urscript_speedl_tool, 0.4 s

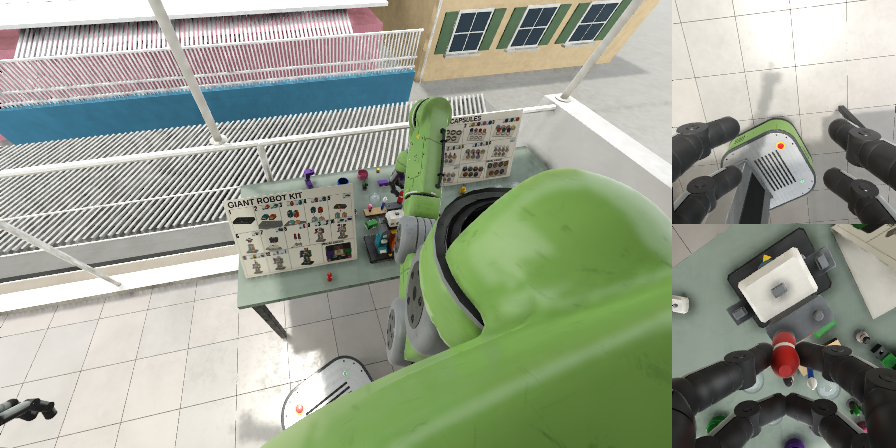R 215 576 536, -2 100 0, -95 -2 32, 10, tips 19 -12 146, 18 14 146, -18 6 143, -18 -4 143. L -592 620 -69, 1 100 0, -6 0 100, 57, tips 19 36 147, 18 -37 146, -18 -37 147, -18 36 147. Base. Camera 851, 0 82 58, 100 0 0

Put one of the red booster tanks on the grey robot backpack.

speedl(in_tool([-0.001, 0.000, 0.015, -0.01, -0.02, 0.00]), a=5) # right
rq_move(255) # right
set_thumb([0.000, 0.000, 0.000]) # right
set_index([0.000, 0.000, 0.000]) # right
set_middle([0.000, 0.000, 0.000]) # right
set_ring([0.000, 0.000, 0.000]) # right
speedl(in_tool([0.000, 0.000, 0.000, 0.00, 0.00, 0.00]), a=5) # left
rq_move(139) # left
set_thumb([0.000, 0.000, 0.000]) # left
set_index([0.000, 0.000, 0.000]) # left
set_middle([0.000, 0.000, 0.000]) # left
set_ring([0.000, 0.000, 0.000]) # left
set_base([0.000, 0.000, 0.000])
